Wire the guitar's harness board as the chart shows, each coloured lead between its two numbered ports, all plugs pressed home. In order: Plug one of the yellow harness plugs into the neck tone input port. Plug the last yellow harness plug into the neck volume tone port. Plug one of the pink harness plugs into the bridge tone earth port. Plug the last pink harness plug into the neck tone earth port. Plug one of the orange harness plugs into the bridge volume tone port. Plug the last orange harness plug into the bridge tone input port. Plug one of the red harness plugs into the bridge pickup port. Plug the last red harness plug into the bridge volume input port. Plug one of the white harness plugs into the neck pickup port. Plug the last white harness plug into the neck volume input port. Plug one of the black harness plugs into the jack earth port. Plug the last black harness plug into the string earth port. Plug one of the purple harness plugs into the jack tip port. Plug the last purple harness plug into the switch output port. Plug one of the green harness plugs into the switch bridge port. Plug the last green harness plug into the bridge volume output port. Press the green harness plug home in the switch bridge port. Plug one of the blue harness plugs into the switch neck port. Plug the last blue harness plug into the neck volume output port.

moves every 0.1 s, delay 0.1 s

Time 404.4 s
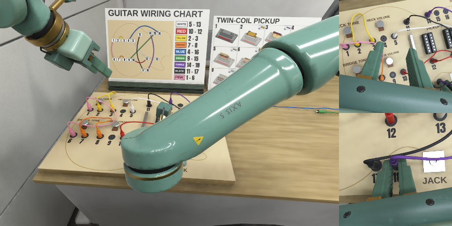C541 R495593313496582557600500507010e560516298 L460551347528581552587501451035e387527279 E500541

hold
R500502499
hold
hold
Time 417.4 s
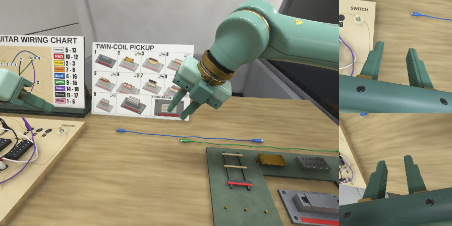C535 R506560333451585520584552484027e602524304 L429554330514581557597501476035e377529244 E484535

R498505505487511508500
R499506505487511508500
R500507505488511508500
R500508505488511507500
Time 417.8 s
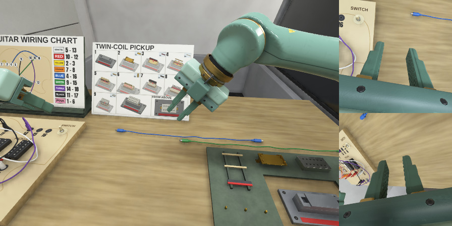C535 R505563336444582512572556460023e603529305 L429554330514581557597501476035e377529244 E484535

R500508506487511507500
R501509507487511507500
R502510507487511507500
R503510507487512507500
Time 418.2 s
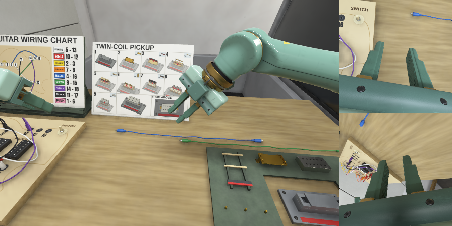C535 R506567339437577507558553438023e605535305 L429554330514581557597501476035e377529244 E484535

R504511508487512507500
R504512509488512507500
R504513509488512506503
R504514509487512506500
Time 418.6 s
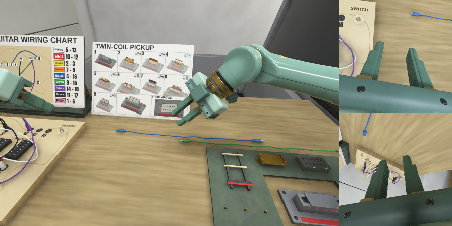C535 R507572342430572505540544420024e607540304 L429554330514581557597501476035e377529244 E484535

R505515509487512506496e505508497
R506515510487512506500
R507515510488512506500
R508516510488512506500
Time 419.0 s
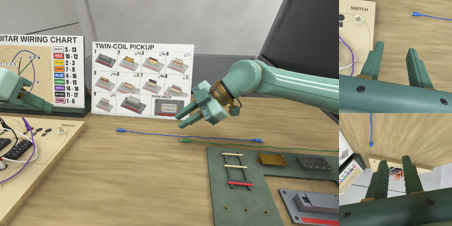C535 R509578347425566504521529407022e609544302 L429553330514581557597500476035e377528244 E484535

R509517510487513505500
R509517510487513505500
R509517510489512505500
R508515509491510505500
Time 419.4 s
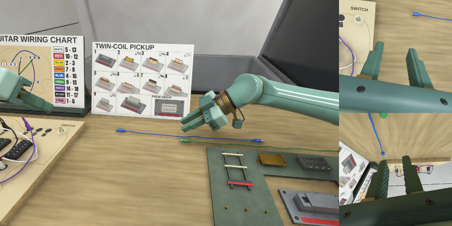C535 R513586351421561506501511401022e611549301 L429553330514581557597501476035e377528244 E484535

R507512507492508504500
R505508504494505502500
R503505502497503501500
R501502501499502501500
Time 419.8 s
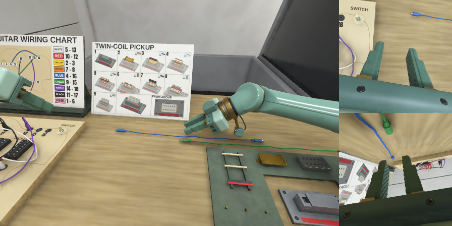C535 R516591354419558508490501400022e612552299 L429553330514581557597501476035e377528244 E484535

hold
hold
R500501499
R500503499
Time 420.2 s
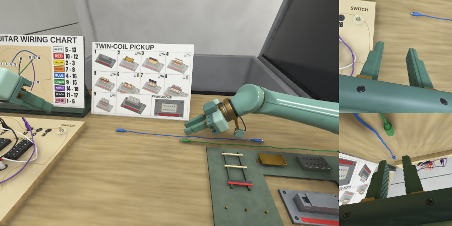C535 R516591354418557509489500401022e613553299 L429553330514581557597501476035e377528244 E484535

R500505499
R500508499
R500512499
R500514499500499499500
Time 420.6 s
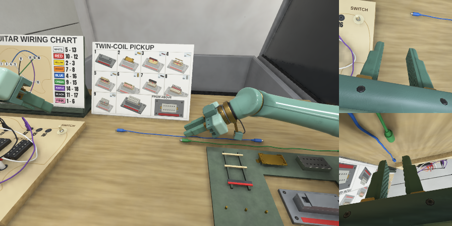C535 R516595354418557509489500401022e612554299 L429553330514581557597501476035e377528244 E484535

R500515499
R500514499
R500512499
R500510499
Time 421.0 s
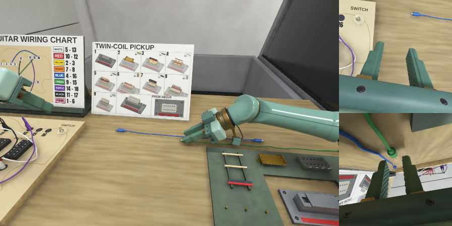C535 R516601354419558508490500400022e612556299 L429553330514581557597501476035e377528244 E484535

R500506499
R500504499
hold
hold
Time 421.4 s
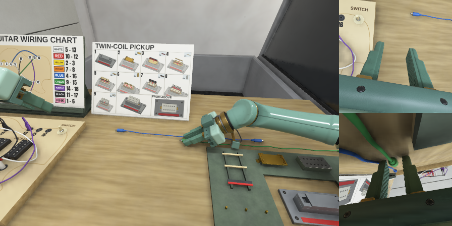C535 R516604354419558508490500401022e611558299 L429553330514581557597501476035e377528244 E484535

R500500500500500500478
hold
hold
hold
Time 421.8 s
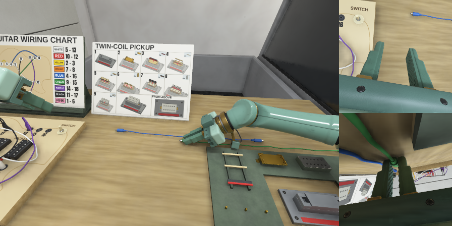C535 R516604354419558508490500400010e611558299 L429553330514581557597501476035e377528244 E484535

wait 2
R500497500
R500494500
R500491499501499500500
R499489499502498500500
R499487500503498499500
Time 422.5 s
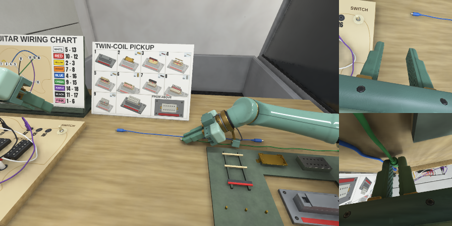C535 R516602354419558508490501400010e611557299 L429553330514581557597501476035e377528244 E484535

R498485500504497499500
R498483500505496499500
R498481500507495498500
R497478500508495498500
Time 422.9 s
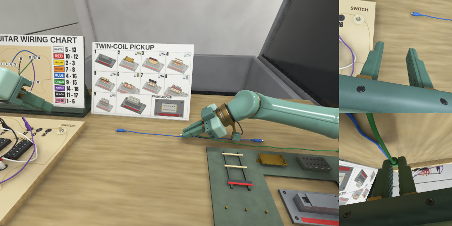C535 R515596354419558508495507400010e611555300 L429553330514581557597501476035e377528244 E484535

R497476500509494498500
R496474499511493497500e499485502
R496472500512492497500
R495471500513492496500
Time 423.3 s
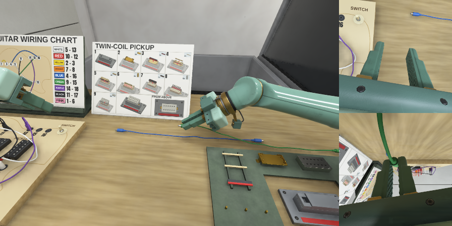C535 R513586354421560509504521402010e611550301 L429554330513581557597501476035e377528244 E484535

R495471500514492496500
R494471501515491496500
R494471501515491496500
R494472501515491495500
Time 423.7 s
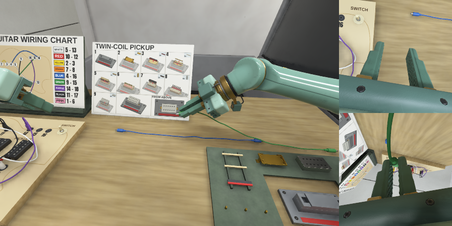C535 R511574355423563512518540410010e610544302 L429554330513581557597501476035e377529244 E484535

R494472501515491495500
R494472501515491495500
R493472500515492495500
R493471500516492495500
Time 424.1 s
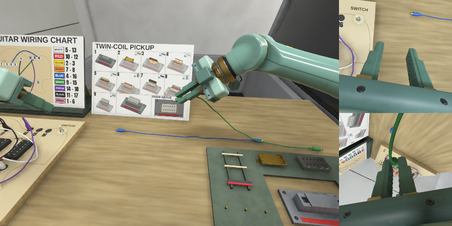C535 R509562355426565516533557424010e607539304 L429554330513581557597501476035e377529244 E484535

R492471500516492494500
R492472500515492494500
R491472500515493494500
R491472500516493494500e491479501
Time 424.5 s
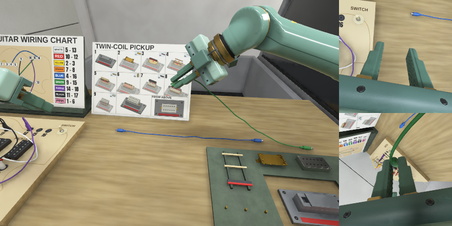C535 R505550356429567523547568444010e603532305 L429554330513581557597501476035e377529244 E484535

R491471499516493493500
R492471499515493493500
R491471499515493493500
R490471499515494492500
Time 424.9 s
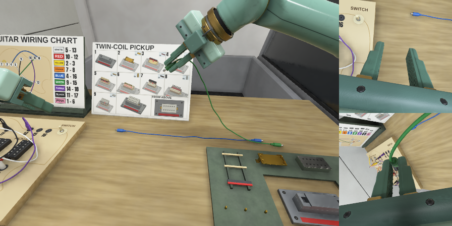C535 R501537356433567531559574466010e599524306 L429554330513581557597501476035e377529244 E484535

R490471499515494492500
R489470499516495492500
R489470499516495492500
R490471498515495492500
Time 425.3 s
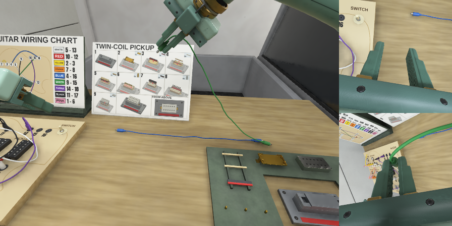C535 R497525355438567541570571489010e593515306 L429554330513581557597501476035e377529244 E484535

R490471496515495491500
R490471496515496491500
R490471494515496491500
R490471492515496491500
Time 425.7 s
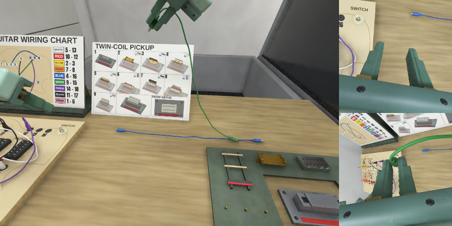C535 R492513354443565551579561509010e586505304 L429554330513581557597501476035e377529244 E484535

R491471490515496490500
R491472489515496490500
R492473488515496490500
R493474487514497490500
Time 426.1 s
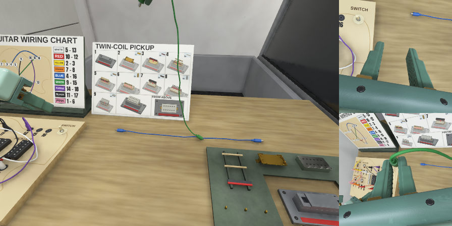C535 R488500351449560562585545527010e580496299 L429554330513581557597501476035e377529244 E484535

R493475486514498490500
R494476486513498490500
R495479486511498491500
R496482487510498492500
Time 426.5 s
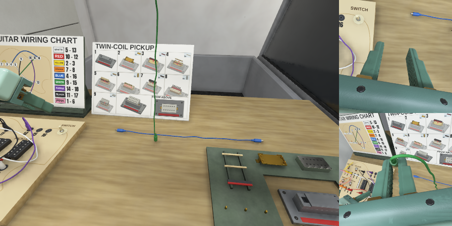C535 R485490345455554571589525538010e576488293 L429554330514581557597501476035e377529244 E484535

R496484488509498493500
R496486489508498494500
R497487491507499495500
R498490493506500496500
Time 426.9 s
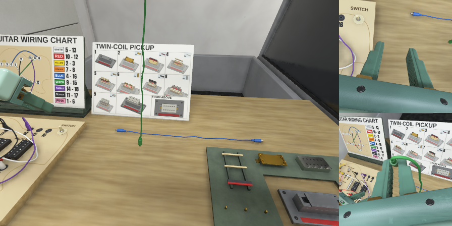C535 R483483340458548577590509543010e573483288 L429554330514581557597501476035e377529244 E484535

R499492494505500496500
R499494495503499497500
R499495496502499499500
hold
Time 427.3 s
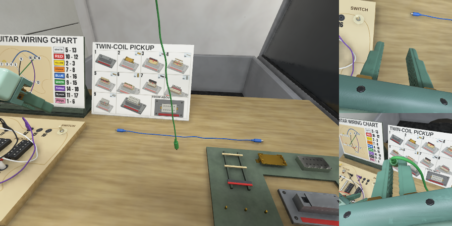C535 R482479338461545580590501544010e571481285 L429554330514581557597501476035e377529244 E484535

R500499499
hold
hold
hold
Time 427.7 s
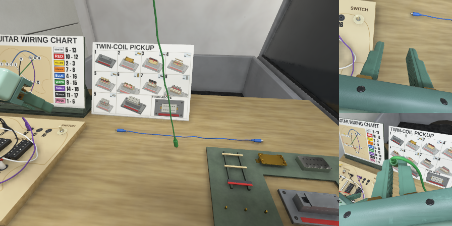C535 R482479337460544580590501544010e571481285 L429554330514581557597501476035e377529244 E484535

hold
hold
hold
hold
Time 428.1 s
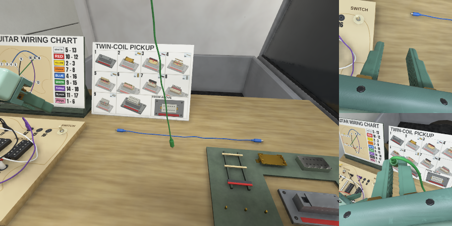C535 R482479337460544580590501544010e571481285 L429554330514581557597501476035e377529244 E484535

hold
hold
hold
hold
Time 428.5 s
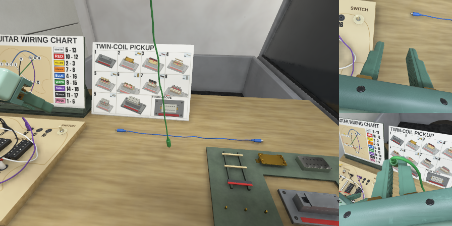C535 R482479337460544580590501544010e571481285 L429554330514581557597501476035e377529244 E484535

hold
hold
hold
hold
